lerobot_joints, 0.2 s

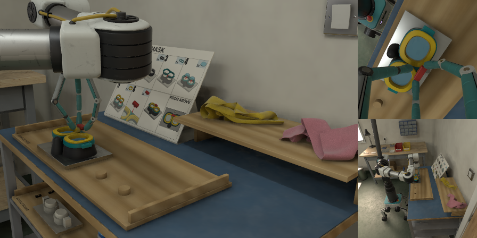R joints 95 32 -80 126 95 -99 93, 471 -27 86, -1 0 -100, 100 3 -1, 29, tips 0 -17 197, 21 8 199, -21 8 199. Torso joints 260. Base. Camera 89 -921 380, 60 75 -28, 78 -63 1
{"j1.pos": 95.3, "j2.pos": 32.2, "j3.pos": -79.6, "j4.pos": 126.3, "j5.pos": 95.1, "j6.pos": -98.9, "j7.pos": 92.8, "grip.pos": 16, "thumb_x.pos": 0.0, "thumb_y.pos": -16.7, "thumb_z.pos": 197.0, "index_x.pos": 21.3, "index_y.pos": 8.4, "index_z.pos": 198.7, "middle_x.pos": -21.2, "middle_y.pos": 8.3, "middle_z.pos": 198.9, "t1.pos": 259.9, "forward.pos": 0.0, "left.pos": 0.0, "turn_left.pos": 0.0}

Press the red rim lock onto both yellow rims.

{"j1.pos": 95.0, "j2.pos": 32.2, "j3.pos": -79.9, "j4.pos": 126.4, "j5.pos": 94.5, "j6.pos": -98.7, "j7.pos": 92.8, "grip.pos": 8, "thumb_x.pos": 0.0, "thumb_y.pos": -17.3, "thumb_z.pos": 197.5, "index_x.pos": 11.5, "index_y.pos": 6.6, "index_z.pos": 196.5, "middle_x.pos": -11.3, "middle_y.pos": 6.4, "middle_z.pos": 196.7, "t1.pos": 259.9, "forward.pos": 0.1, "left.pos": 0.1, "turn_left.pos": 0.0}
